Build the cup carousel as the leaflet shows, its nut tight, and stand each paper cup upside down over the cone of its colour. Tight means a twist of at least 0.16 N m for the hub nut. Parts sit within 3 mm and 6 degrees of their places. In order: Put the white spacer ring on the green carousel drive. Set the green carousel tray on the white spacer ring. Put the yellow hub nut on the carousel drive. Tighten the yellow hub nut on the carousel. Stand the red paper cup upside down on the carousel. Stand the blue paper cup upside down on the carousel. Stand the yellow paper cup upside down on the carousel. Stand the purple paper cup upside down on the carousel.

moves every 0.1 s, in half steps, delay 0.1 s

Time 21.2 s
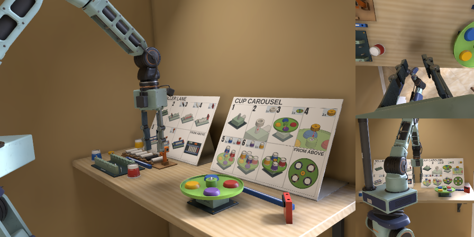C508 R477556502500600500580500440043e419432463

B500501500
B501505500
B502511500
B504517500
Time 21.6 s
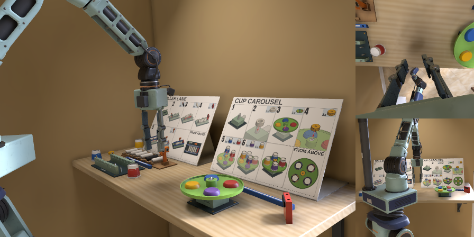C508 R477556504500600500580500440043e420432465

B505522500
B505526500
B506529500
B506532500
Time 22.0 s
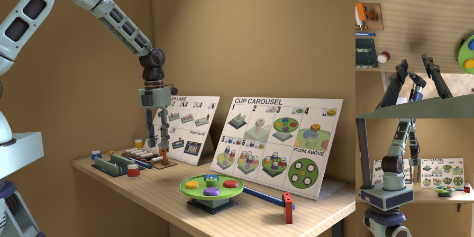C508 R480556515500600500580500440043e423432476

B507534500
B507536500
B507536500
B507535500
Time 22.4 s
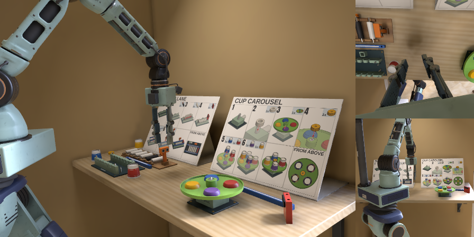C508 R485556530500600500580500440043e428432491

B507533501
B506530501
B505527500
B505522500
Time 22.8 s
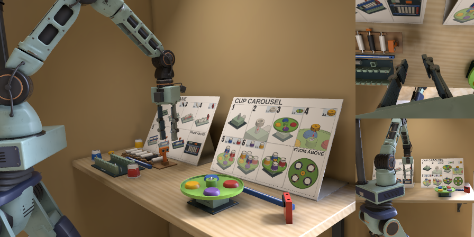C508 R488556543500600500580500440043e431432504

B504518500
B503513500
B501507500
hold
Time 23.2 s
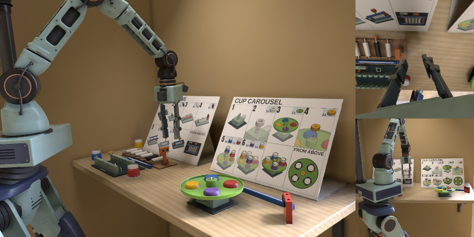C508 R490556549500600500580500440043e433432510

hold
hold
hold
R480502519500502500497
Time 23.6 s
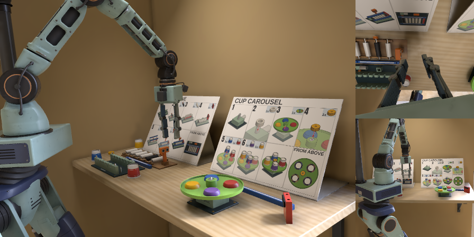C508 R490556549500600500580500440043e433432510

R457504540500504500500
R438506561500506500500
R425506573500508500500
R418506580500510500500
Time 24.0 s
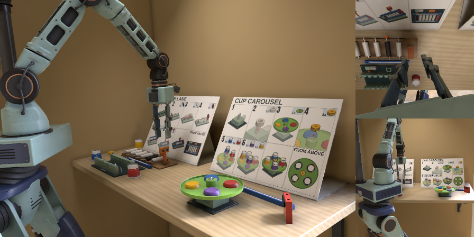C508 R478557561500600500577500436040e428430516

R414508582500510500500
R414508582500510500500
R414508580500508500500
R416508580500508500500
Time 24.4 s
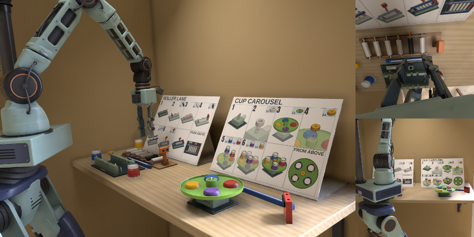C508 R459559580501600500572500431040e421430527

R418508580500510502500
R416508582500510502500
R418508580500508500500
R414508582500508500500
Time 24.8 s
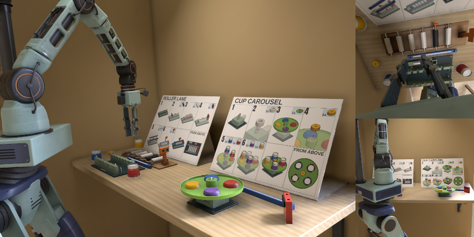C508 R441560598500600500567499426040e414433538

R416510580500508500500
R418520580502510500500
R422530577502510500500
R434540565502508502500
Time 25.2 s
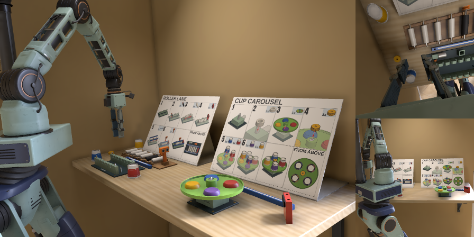C508 R423565616501600499562499421040e407439550

R446546552502506502500
R464540535502506500500
R479530521
R489516510
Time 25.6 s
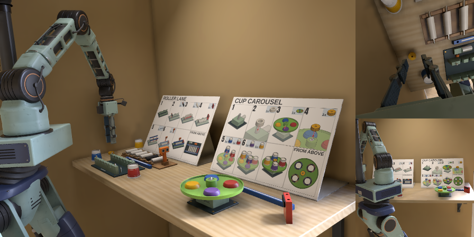C508 R414573624500600500558499419040e403447558

hold
R500500500
hold
R500502500
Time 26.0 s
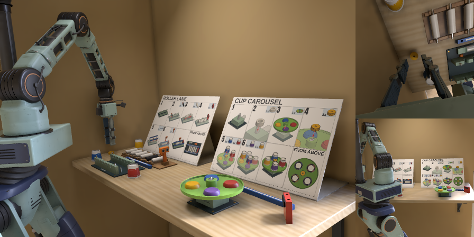C508 R414574625500600500558500419040e403447559

R498516502
R498534502
R498542502500502500500
R498540502
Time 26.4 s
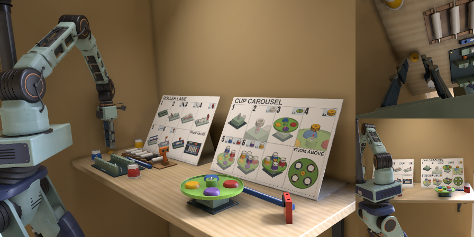C508 R413580625500600500558500419040e404451561

R500534502
R500526500
R500514500
hold
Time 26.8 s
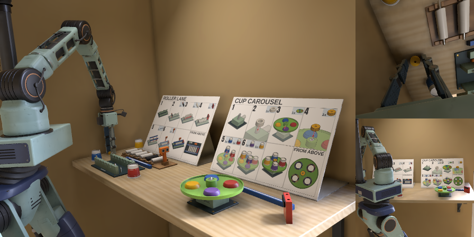C508 R413586626500600500558500418040e404454564

hold
R502500500500500500478
hold
hold
hold
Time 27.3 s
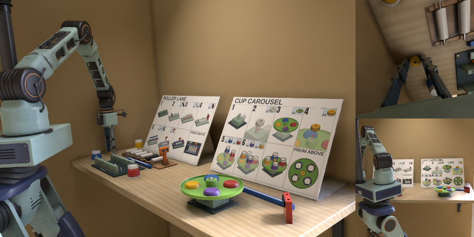C508 R413586625500600500558500418027e404454564

hold
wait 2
R500500500500500500490
hold
hold
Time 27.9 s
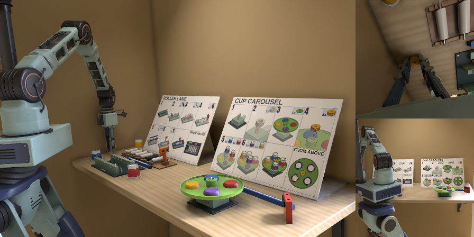C508 R413586625500600500558500418025e404454564

hold
hold
R500470500
R504440497
R517418477500498500500
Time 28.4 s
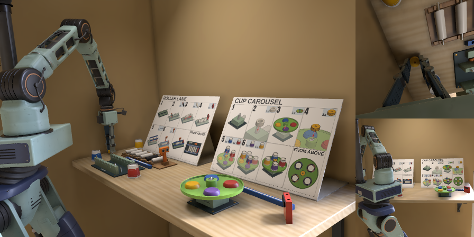C508 R414579625500600501558500418025e404450561

R532414451498494500500
R545424427498488502500
R557442412498486502500
R562466405498488500500
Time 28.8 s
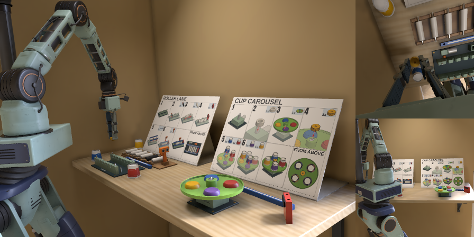C508 R423563610500600501564501423025e407436546

R563482403498488500500
R565492400498488500500
R567498396498490500500
R567500396498490500500
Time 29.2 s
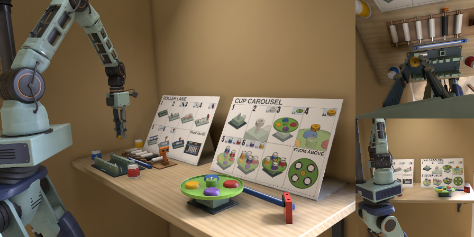C508 R437561588500600501570501428025e412428532

R567500398500488500500
R565500398500488500500
R565500398498488498500
R567500398498488498500
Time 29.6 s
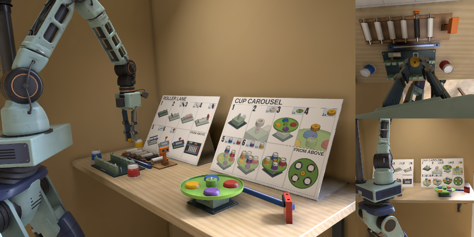C508 R451561565500600501576500435025e417425519

R565500400498488500500
R565500398498490500500
R567500396500490500500
R567500398500488500500
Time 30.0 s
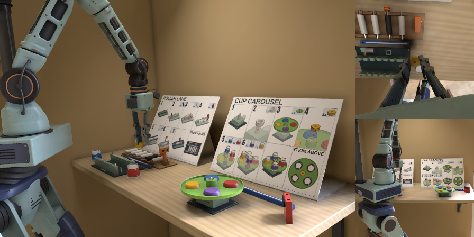C508 R466561543500600501581501442025e422424507

R567500400500488498500
R567500400498488498500
R565500398498488500500
R565500400500488500500
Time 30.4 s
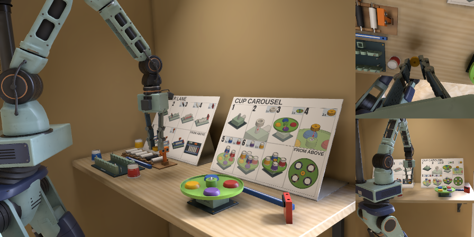C508 R480561520499600500586501450025e427425496

R567500398500488498500
R565500398500490498500
R565500398498490498500
R567502398498488498500
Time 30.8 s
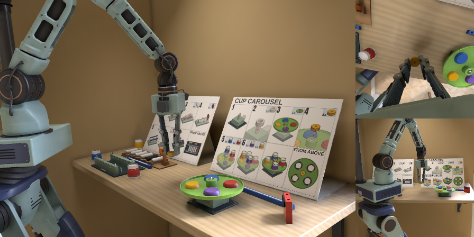C508 R494561497500600500590500457025e433429485

R567502400500488500500
R565502398500490500500
R563506401500490498500
R560510407500490498500
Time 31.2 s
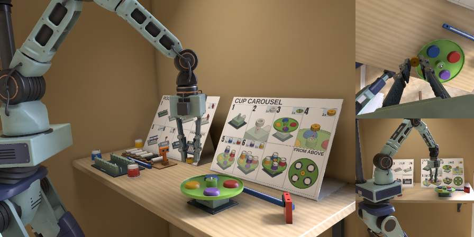C508 R508561474499600501594501465025e440437473

R552512420498490498500
R539514442498492498500
R523512465
R512506482500498498500
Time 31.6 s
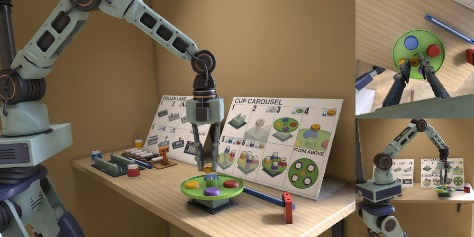C508 R517564461499600500596501471025e445445466

hold
hold
hold
R500506500
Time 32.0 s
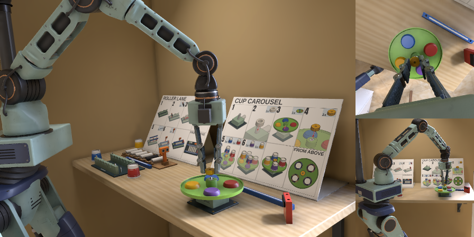C508 R517564460500600500596500471025e445445466

R502512500498500500500
R502512500
R500508500
R500504500
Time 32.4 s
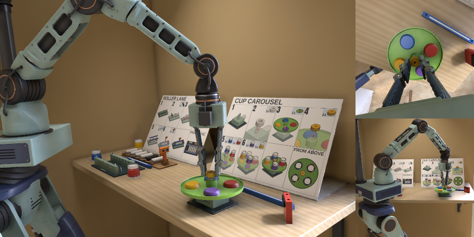C508 R517566460500600499596500471025e446446466

hold
hold
R500500500500548500500
R500500500500596500500
R500502498500616500500
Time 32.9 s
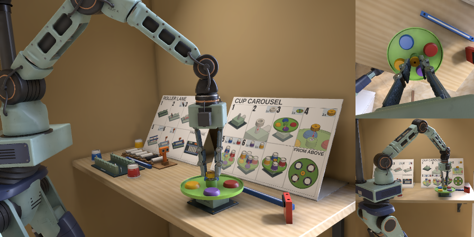C508 R518567460500600500586500449025e447446469

R500502498500614500500
R500502498498612502500
R500502498498614502500
R500502498498616500500
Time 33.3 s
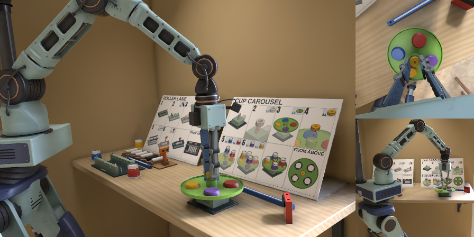C508 R518567460500600500517500401025e448446476

R498502498498616500500
R498502498498614500500
R498502498498612502500
R497502496498612502500
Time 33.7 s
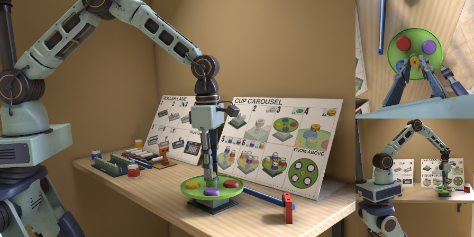C508 R518567460501600500435501424025e450446484

R497502496498616502500
R497502496496616503500
R498502498496614503500
R498502498496614503500
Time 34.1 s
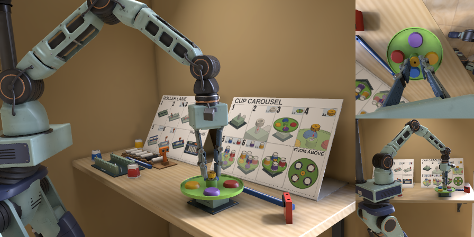C508 R518567460500600500400500501025e452448492

R497502496498612500500
R497502496498612500500
R497502496498614502500
R497502496498614502500
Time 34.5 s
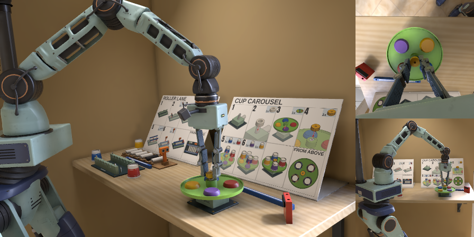C508 R517567460500600500436500577025e453451499

R497502496498608502500
R497502496498582500500
R499502496498552500511
R499502496498526502500
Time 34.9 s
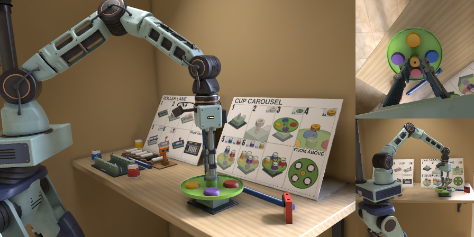C508 R517567460501600501501499600025e454454504

hold
hold
R500500500500490500500
R500500500500452500500
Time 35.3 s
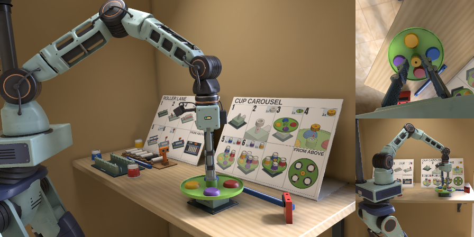C508 R517567460500600500507500600036e455454504

R502500500500410500500
R502500502500392500500
R500500502502388500500e493486475
R500500500502388500500
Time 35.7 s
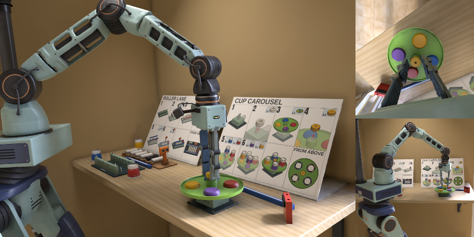C508 R517567460500600499444500583036e453451499

R500500500502388500500
R500500500502390500500
R500498500500390500500
R500500500500390500500
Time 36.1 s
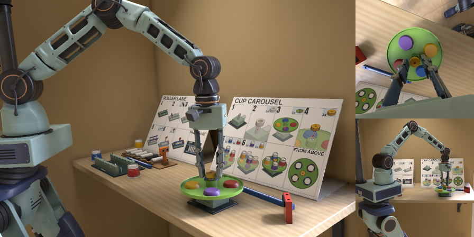C508 R517567460500600500401500513036e452448492

R500500502502388500500
R500500500502388500500
R500500500502388500500
R500500502500390500500
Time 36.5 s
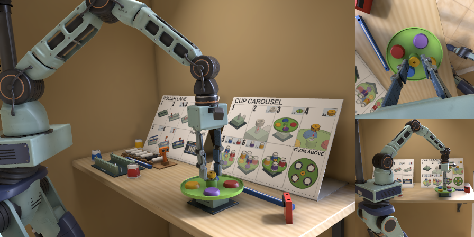C508 R517567460500600500425500434036e450446484

R500498502500388500500
R500498502502392502500
R500500500502390502500
R500502500502390500500
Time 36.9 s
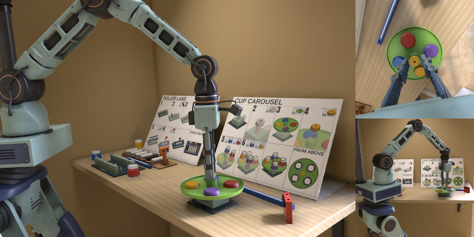C508 R517567460500600500500500400036e448446476

R500500500500388500500
R500500500500390500500
R500500500502388500500
R500500500502390500500
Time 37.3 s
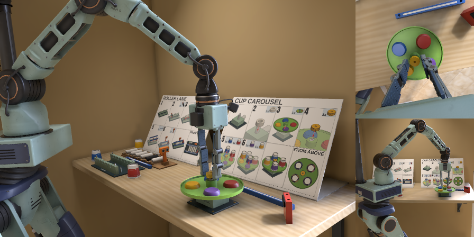C508 R517567460500600499575500434036e447446469

R500500500502388500500
R500500502502388500500
R500500500502390500500
R500500500500388500500
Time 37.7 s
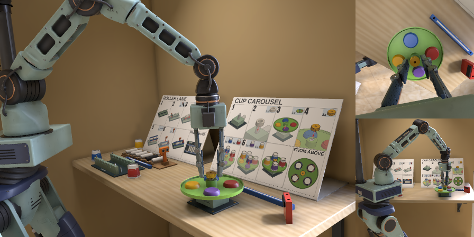C508 R517567460500600500599501513036e445448461

R500500500500390498500
R500500502502390500500
R500500500502394500500
R500500500502420500500
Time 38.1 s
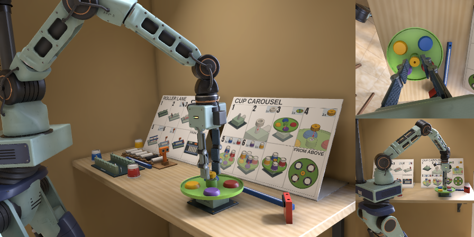C508 R517567460500600500557501582036e443451454

R498500500500448500463
R500500500500476500500
hold
hold
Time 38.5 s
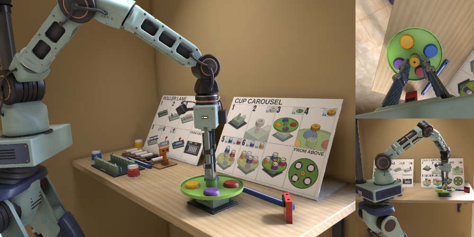C508 R517567460499600500526501597026e443452452

hold
hold
R502500502500548500500
R500502502500594500500
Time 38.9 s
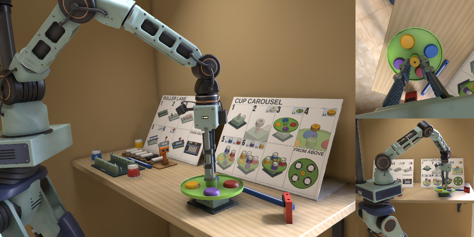C508 R517567460499600500539501592026e443451453

R500502500500610500500
R500502500498612500500
R500502500498612500500
R500502500498614500500
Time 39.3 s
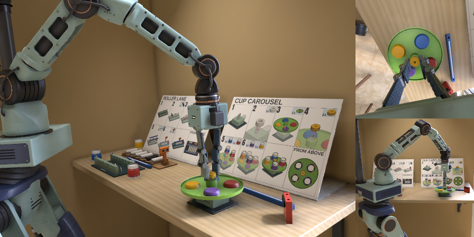C508 R517567460500600500595500532026e445448460

R500502500498614502500
R500502500498610502500
R500502498498612502500
R498502498498612502500
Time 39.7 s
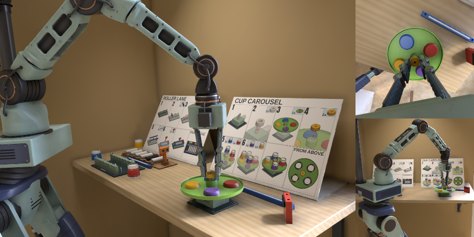C508 R518567460500600500586500449026e446446468

R498502498498610502500
R498502498498610502500
R498502498498612502500
R498502498498612502500
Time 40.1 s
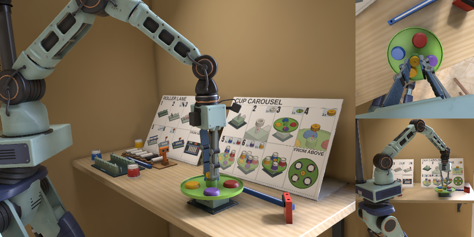C508 R518567460500600500519500402026e448446475

R498502498498610500500
R498502498498612500500
R498504498498612502500
R498504498498612502500
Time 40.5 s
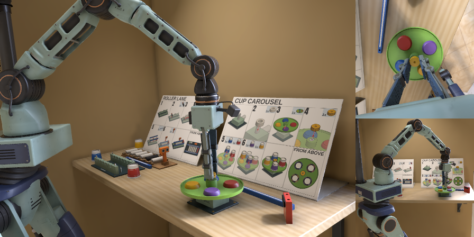C508 R518567460500600500439500421026e450446483

R498504498498610502500
R498504498498614502500
R498504498498610502500
R498504498496612503500
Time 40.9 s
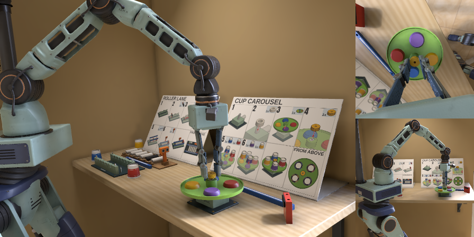C508 R518567460501600501400501494026e451448490

R498504498496610503500
R498504498498612502500
R498504498498610500500
R500504498498610500500
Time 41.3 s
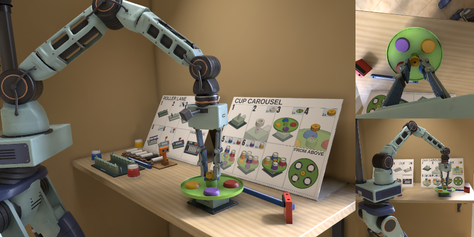C508 R517567460501600500429500571026e453450497

R499504496498612502500
R499502496498608502500
R499502496498580500500
R499502496498550500511
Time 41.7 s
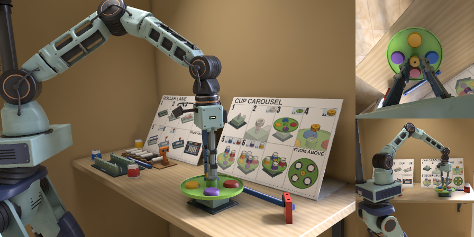C508 R517567460500600501497500600026e454454504

R499502496498524500500
hold
R500502500
R500502500500492500500
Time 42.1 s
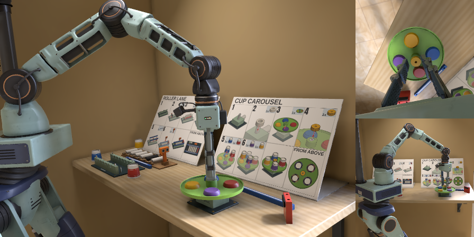C508 R517567460500600500508500600037e455455504

R500500500500452500500
R500500500500410502500e498490482
R500500500500392502500
R500500502502388500500
